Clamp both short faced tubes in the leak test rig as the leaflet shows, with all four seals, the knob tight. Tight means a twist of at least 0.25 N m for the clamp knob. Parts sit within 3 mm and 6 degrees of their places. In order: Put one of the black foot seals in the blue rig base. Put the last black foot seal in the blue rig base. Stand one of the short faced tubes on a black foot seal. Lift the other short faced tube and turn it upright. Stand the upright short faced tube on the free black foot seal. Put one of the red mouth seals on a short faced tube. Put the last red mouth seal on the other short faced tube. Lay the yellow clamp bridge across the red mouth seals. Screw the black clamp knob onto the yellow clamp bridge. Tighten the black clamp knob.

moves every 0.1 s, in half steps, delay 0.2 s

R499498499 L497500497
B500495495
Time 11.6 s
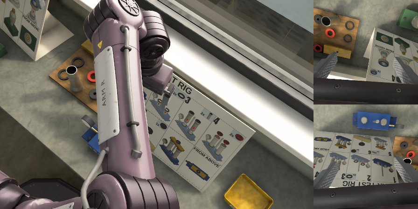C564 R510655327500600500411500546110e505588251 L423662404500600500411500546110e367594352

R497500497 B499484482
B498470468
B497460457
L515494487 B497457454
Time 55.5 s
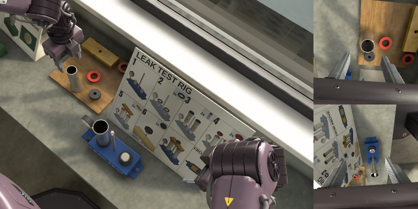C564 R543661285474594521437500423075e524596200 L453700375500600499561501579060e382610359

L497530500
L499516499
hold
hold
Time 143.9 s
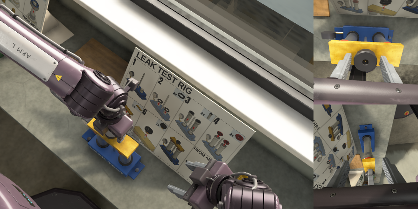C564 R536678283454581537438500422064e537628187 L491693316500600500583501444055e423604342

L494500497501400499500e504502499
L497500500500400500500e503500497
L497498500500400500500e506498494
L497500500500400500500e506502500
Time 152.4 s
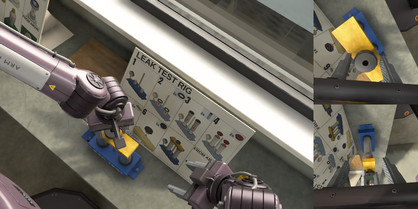C564 R536678283454581537438500422064e537628187 L491694316500600500406500467055e420589326

L496500499500400500500
L497500500500400500500
L497498500500400500500
L497498500500400500500
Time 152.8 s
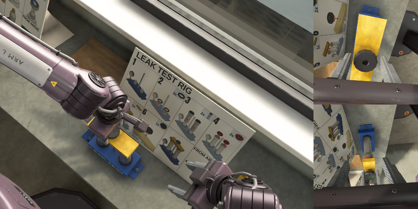C564 R536678283454581537438500422064e537628187 L491694316500600500455500411055e421594333

L497500500500400500500e509522517
L497500500500398500500
L497498500500398500500
L497498497500400500500
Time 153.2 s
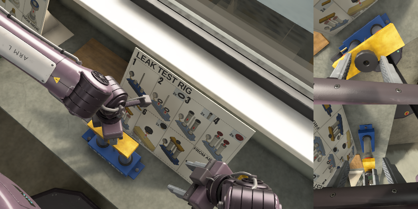C564 R536678283454581537438500422064e537628187 L491694316500600500530500404055e422599338

L497500497500400500500
L497500500501400501500e508508503
L497498500501400501500e506498494
L497496497501400499500e503496494
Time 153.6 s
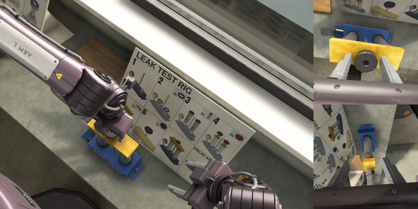C564 R536678284454581537438500422064e537628187 L491694316500600500588500452055e423605343

L496498499500400500500e503500500
L494498500500400500500e503500497
L496500499500398500500e504502499
L497500500500398500500e504506501
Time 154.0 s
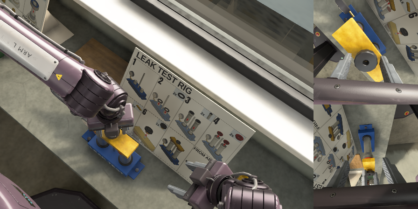C564 R536677283454581537438500422064e537628187 L491694316500600500597500526055e423604343

L497498500500400500500e504502499
L496500499500400500500e503502500
L496500499500400500500e503500497
L497500500500398500500
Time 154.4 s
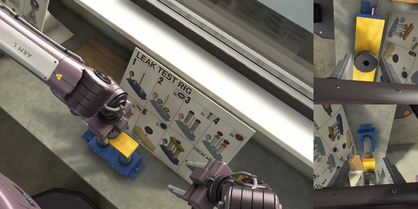C564 R536678283454581537438500422064e537628187 L491694316499600500551500586055e423605343

L497498500500402500500e504502499
L497498500500420500500e501494496
L497498500500444500500
L497500497500470500500
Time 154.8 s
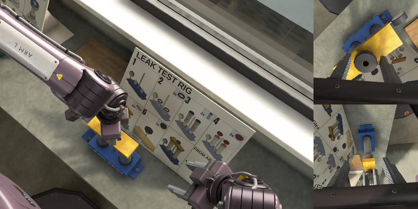C564 R536678284454581537438500422064e537628187 L491694316499600500480500598055e423605343

L497498500
L497498500
hold
L497498500500500500460
